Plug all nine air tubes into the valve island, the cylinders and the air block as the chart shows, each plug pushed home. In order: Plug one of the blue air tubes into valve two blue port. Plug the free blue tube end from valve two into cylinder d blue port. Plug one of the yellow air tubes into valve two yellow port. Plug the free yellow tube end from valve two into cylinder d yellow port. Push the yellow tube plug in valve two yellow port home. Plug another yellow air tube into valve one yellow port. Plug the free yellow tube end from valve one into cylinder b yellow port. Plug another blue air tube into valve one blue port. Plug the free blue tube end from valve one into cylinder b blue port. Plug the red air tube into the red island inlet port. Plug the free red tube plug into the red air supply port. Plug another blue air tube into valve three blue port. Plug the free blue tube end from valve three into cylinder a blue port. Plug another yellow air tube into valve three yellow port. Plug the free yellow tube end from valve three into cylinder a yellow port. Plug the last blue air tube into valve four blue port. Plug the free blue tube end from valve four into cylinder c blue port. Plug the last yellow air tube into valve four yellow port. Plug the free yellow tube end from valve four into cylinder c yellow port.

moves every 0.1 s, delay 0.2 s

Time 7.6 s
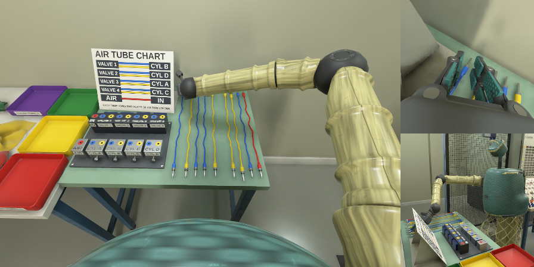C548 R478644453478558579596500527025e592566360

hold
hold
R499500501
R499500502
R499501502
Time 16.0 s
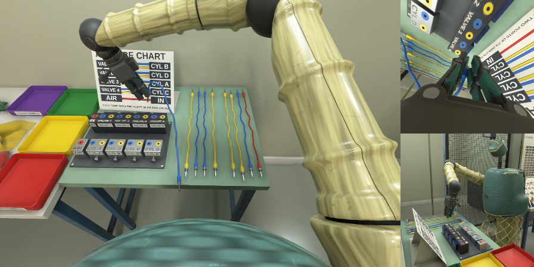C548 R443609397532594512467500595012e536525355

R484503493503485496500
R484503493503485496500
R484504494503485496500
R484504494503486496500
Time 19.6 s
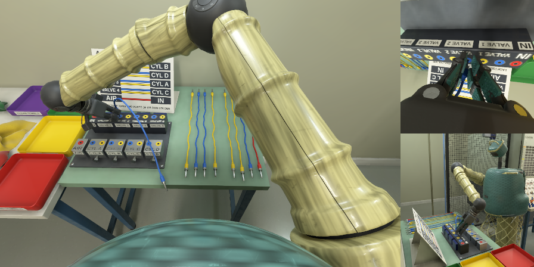C548 R412629389521581555407500536012e508531349

hold
hold
hold
R500499500498500501514
R500499500495500502505
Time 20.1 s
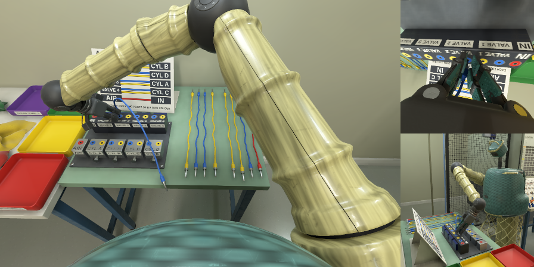C548 R412629389520581554406500535012e509531349

R500498500492500503500
R501497501490500503500
R501498501489500504500
R500498501489500504500
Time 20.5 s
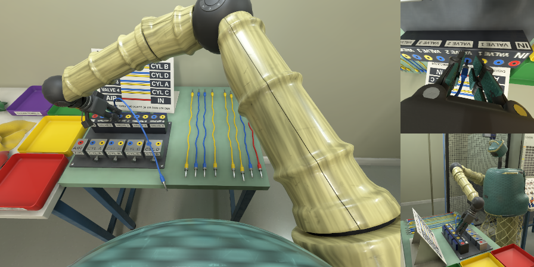C548 R412628389518585549406500535018e512532350

R500498501490501504500
R500498501489501504500
R500498501489500504500
R501497502490500505500
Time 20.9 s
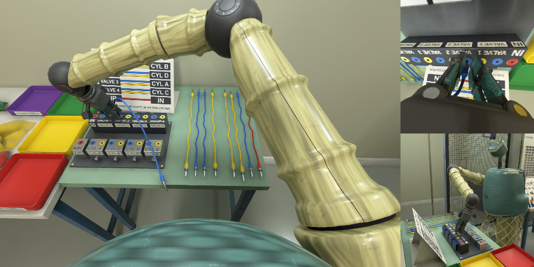C548 R412627389513593534407500536017e518536354

R501498501492500504500
R500498500494500502500
R500499500496500501500
hold
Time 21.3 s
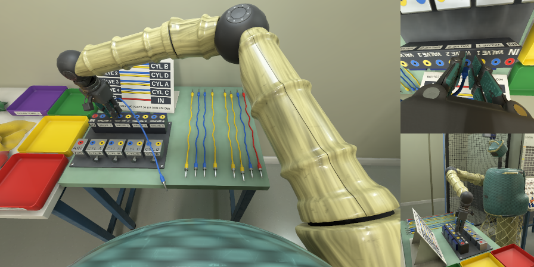C548 R412626390507598520407500536017e523541357

hold
hold
hold
hold
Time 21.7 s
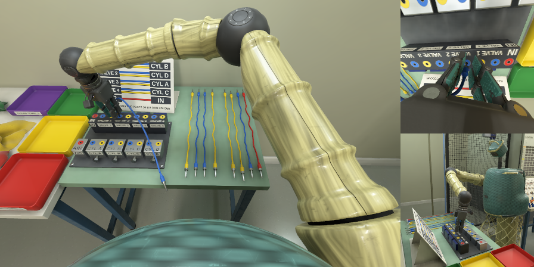C548 R412626390506598516407500536017e524543358

hold
hold
hold
hold
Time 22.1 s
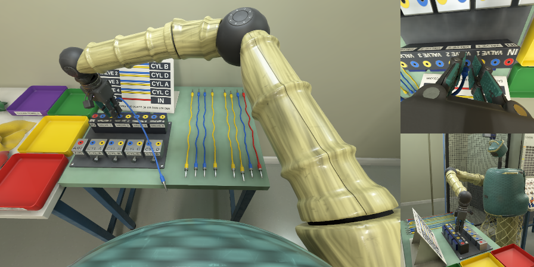C548 R412626390506598516407500536017e524543358

R500500500500500500482
hold
hold
hold
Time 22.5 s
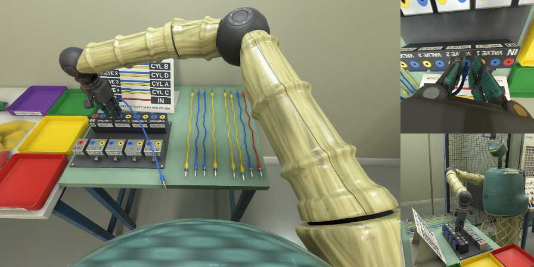C548 R412626390506598516407500536017e524543358

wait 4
R500501500
R500503500
R500505501
R500506501
R500506501
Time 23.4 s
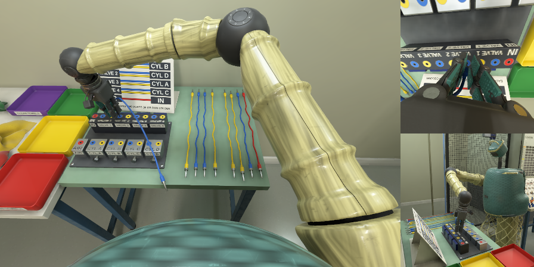C548 R412626390506598517407500536012e524543358

R500506501
R500506500
R500507500
R500508500
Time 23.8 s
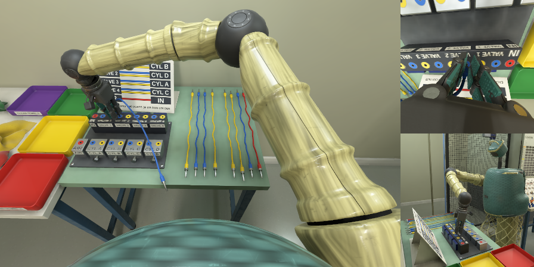C548 R412628390507598516407500536012e523544358

R500510500
R500511500
R500511500
R500510500
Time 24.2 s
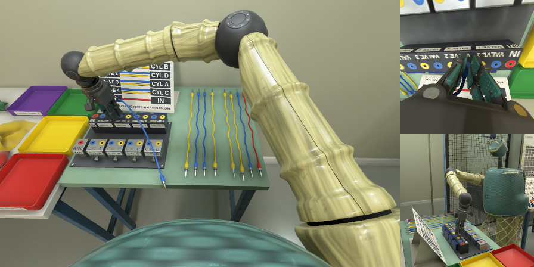C548 R412629390507598517407500536012e523544358

R500509500
R501508500
hold
hold
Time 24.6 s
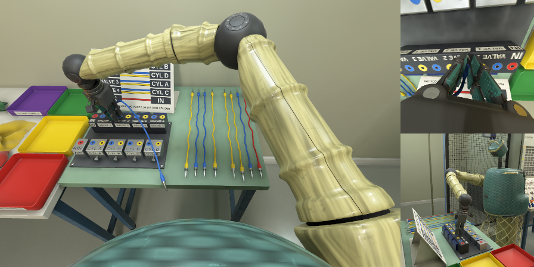C548 R412631390507598517407500536012e523545358

hold
hold
hold
R500505500
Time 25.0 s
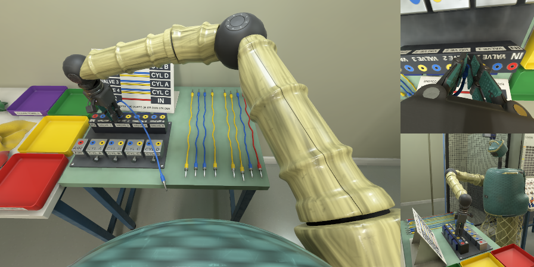C548 R412631390506598517407500536012e523545358

R500503500
R500501500
R500499500
hold
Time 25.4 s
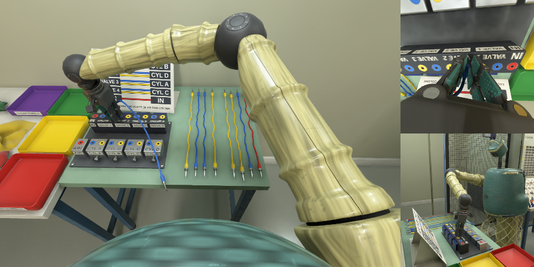C548 R412631390507598517407500536012e523545358

hold
hold
hold
hold
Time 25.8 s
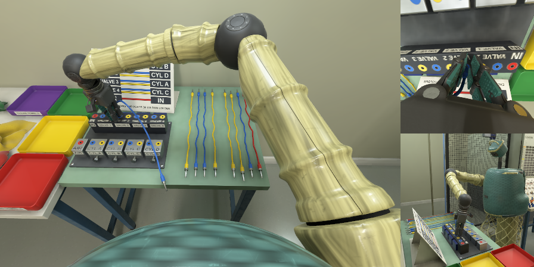C548 R412631390507598516407500536012e523545358

R500499499
hold
R500498498
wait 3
R500497498
R500496498
hold
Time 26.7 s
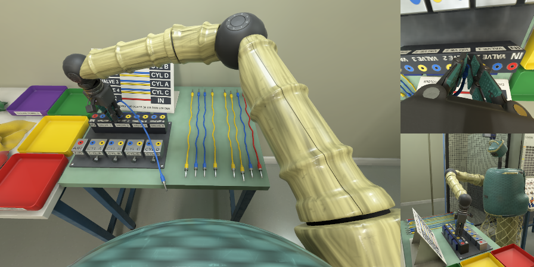C548 R412631390506598517407500536012e523545358

hold
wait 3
R499493496500500500514
R498488494500499500512
R496480490
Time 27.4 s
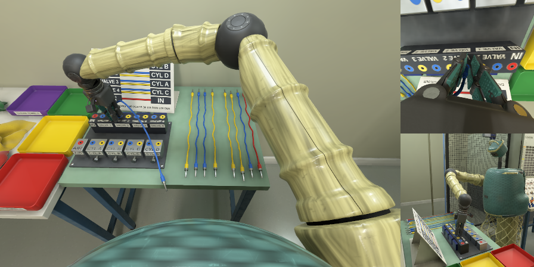C549 R412631390506598516407500536012e524545358

R494478488499499500500
R494476486497497501500
R498475483496496501500
R504475480494494502500
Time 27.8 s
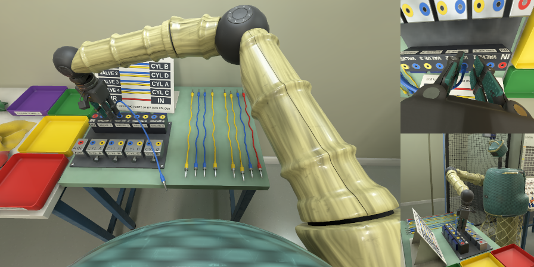C548 R410623386505599515406500534024e523542357

R507478478492492502500
R510481479491490502500
R513484481491490502500
R514486483491490501500
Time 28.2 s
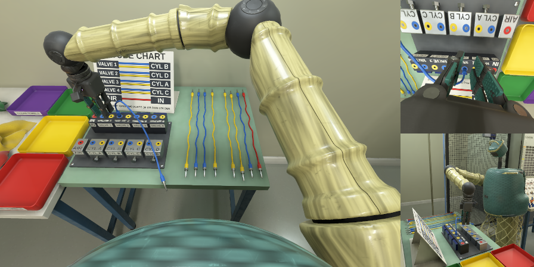C548 R412612377501600506403500524024e528538357

R513488484491490501500
R511489486491491501500
R509489487492492500500
R507491490494494500500
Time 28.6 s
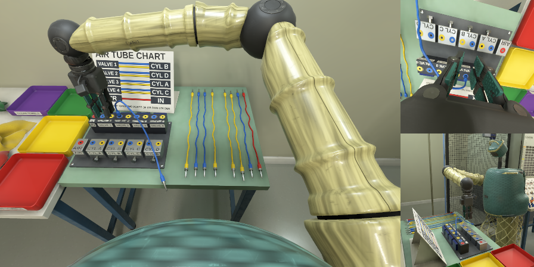C548 R418606370499600494400500509024e537539359

R504494494496497500500
R502497498
hold
R500500500500499500500
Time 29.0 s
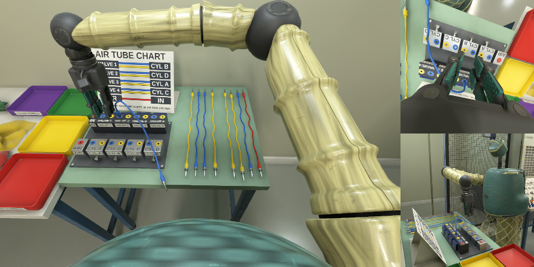C548 R420603366499599486400500502024e540540360

hold
hold
hold
hold
hold
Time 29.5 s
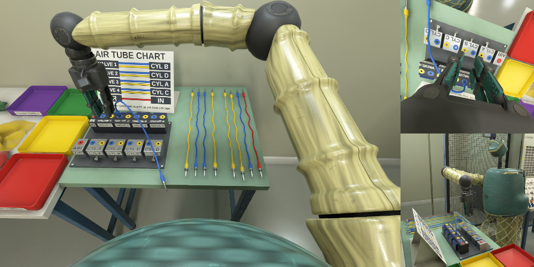C548 R420603366500599486400500501024e540541360

R499501500
hold
R500500500
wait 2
R503501497499499500500
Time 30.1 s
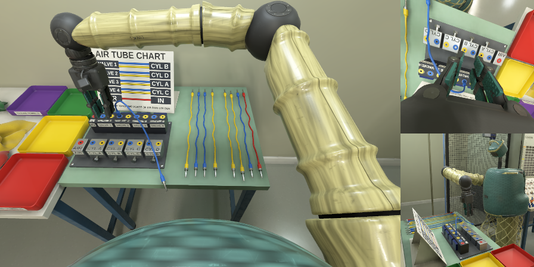C548 R420603366500599486400500501024e540541360

R507503494498498500500
R514505490496496500500
R520507485494493499500
R524509482492491499500
